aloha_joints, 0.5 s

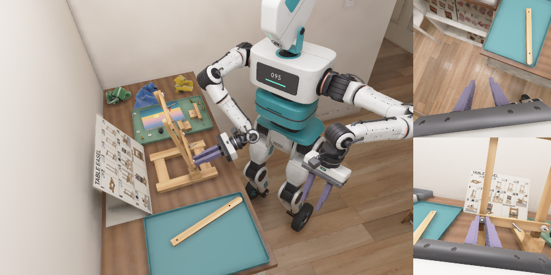R joints 101 -7 -135 100 44 -105 147, 553 -104 121, 85 -48 -23, -49 -87 0, 16. L joints 117 70 -105 103 94 -86 30, 490 381 208, 26 -1 -97, -4 -100 0, 42. Torso joints 382. Base. Camera 1070 554 1042, -48 -54 -69, -69 72 -9
[2.046, 1.220, -1.825, 1.794, 1.637, -1.497, 0.521, 0.33, 1.756, -0.130, -2.353, 1.739, 0.777, -1.835, 2.571, 0.13, 0.382, 0.000, 0.000, 0.000]

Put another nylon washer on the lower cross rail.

[2.046, 1.220, -1.825, 1.795, 1.636, -1.497, 0.521, 0.33, 1.756, -0.129, -2.354, 1.738, 0.775, -1.834, 2.570, 0.24, 0.382, 0.000, 0.000, 0.000]
